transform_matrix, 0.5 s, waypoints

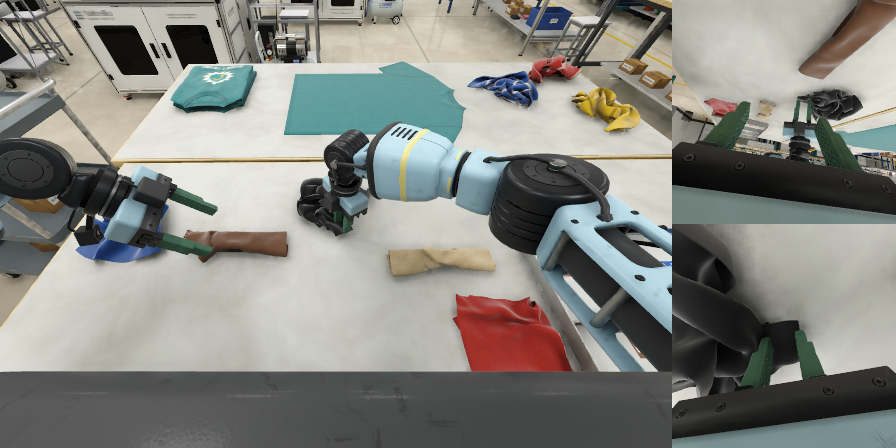R 570 -16 840, -2 3 -100, -83 -56 0, 28. L 433 224 999, 12 -66 -74, 98 18 0, 80. Base. Head 0 52. Camera 162 0 1359, 62 0 -79, 0 -100 0
right matrix: 0.565 -0.825 -0.019 0.570 -0.825 -0.565 0.029 -0.016 -0.035 0.000 -0.999 0.840; gripper: 0.028
left matrix: -0.131 0.984 0.122 0.433 0.730 0.179 -0.660 0.224 -0.671 0.003 -0.741 0.999; gripper: 0.080
base: 0.000 0.000 0.000
head: 0.000 0.908

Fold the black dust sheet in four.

right matrix: 0.563 -0.826 -0.020 0.573 -0.826 -0.563 0.028 -0.014 -0.035 0.001 -0.999 0.837
left matrix: -0.132 0.984 0.122 0.433 0.731 0.179 -0.659 0.224 -0.670 0.002 -0.742 0.999
head: -0.001 0.907
